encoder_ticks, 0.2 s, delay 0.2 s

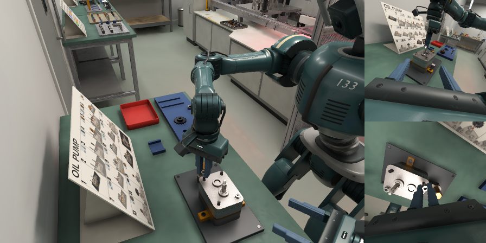R joints 92 9 -86 76 -89 95 -150, 496 9 119, 0 1 -100, 59 -81 0, 12. L joints 63 92 -88 123 8 32 -119, 395 220 138, 45 -88 -13, -89 -45 -1, 75. Torso joints 370. Base. Camera 725 446 631, -29 -76 -57, -93 37 -2
3100,2152,1073,2908,1037,3125,347,12,2765,3093,1043,3443,2137,2409,689,75,370,0,0,2048

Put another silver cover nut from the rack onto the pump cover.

3087,2152,1065,2908,1028,3113,346,6,2765,3092,1043,3441,2137,2409,690,75,369,0,0,2048
